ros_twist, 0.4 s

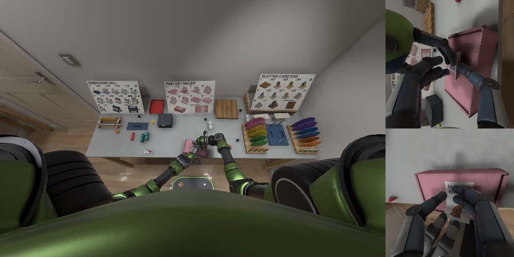R 416 -31 82, 9 36 -93, -14 -92 -37, 9, tips 0 -14 146, 12 13 147, -12 13 147. L 373 -30 101, 74 -44 -51, -52 10 -85, 28, tips 0 24 145, 12 -21 147, -12 -21 146. Base. Head 0 64. Camera 94 0 1048, 43 0 -90, 0 -100 0

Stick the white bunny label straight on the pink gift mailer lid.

right_twist: {linear: {x: 0.000, y: 0.001, z: -0.006}, angular: {x: 0.00, y: 0.00, z: 0.00}}
right_gripper: {position: 0.010}
right_thumb: {thumb_x: 0.000, thumb_y: 0.000, thumb_z: 0.000}
right_index: {index_x: 0.000, index_y: 0.000, index_z: 0.000}
right_middle: {middle_x: 0.000, middle_y: -0.003, middle_z: -0.001}
left_twist: {linear: {x: 0.000, y: 0.000, z: 0.000}, angular: {x: 0.00, y: 0.00, z: 0.00}}
left_gripper: {position: 0.028}
left_thumb: {thumb_x: 0.000, thumb_y: 0.000, thumb_z: 0.000}
left_index: {index_x: 0.000, index_y: 0.000, index_z: 0.000}
left_middle: {middle_x: 0.000, middle_y: 0.000, middle_z: 0.000}
cmd_vel: {linear: {x: 0.000, y: 0.000}, angular: {z: 0.000}}
head: {pan: 0.00, tilt: 0.00}
